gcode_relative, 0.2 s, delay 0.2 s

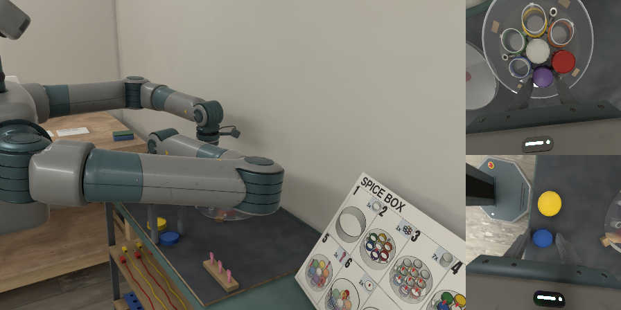R 412 -100 25, 0 0 -100, 100 3 0, 68. L 594 6 54, 0 0 -100, -14 -99 0, 55. Base. Camera 5 -1057 646, 50 79 -35, 85 -53 2

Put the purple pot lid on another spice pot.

T1 G91 G1 X0.0 Y0.0 Z0.0 A0.0 B0.0 C0.0 S46.0
T2 G91 G1 X0.1 Y0.2 Z0.5 A0.0 B0.0 C0.0 S69.6
